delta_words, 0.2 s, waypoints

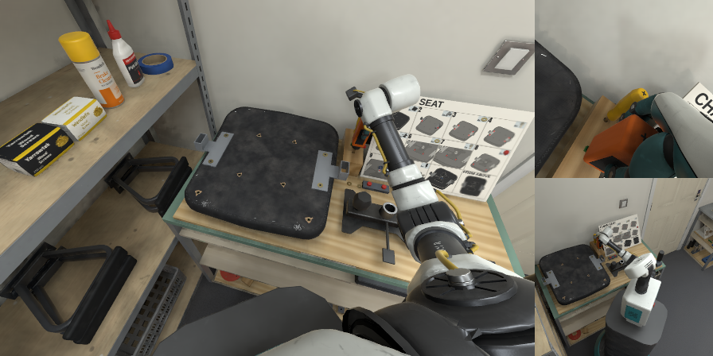R 324 484 595, 0 100 1, 26 -1 96, 40, tips 15 18 125, 24 72 126, 6 73 126, -10 40 66, -21 39 60. Base. Head -20 50. Camera 677, 0 78 63, 100 0 0

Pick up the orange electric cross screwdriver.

R right 0 close 18t502527493i498488497m499487496r500500497l500500498 B500500500
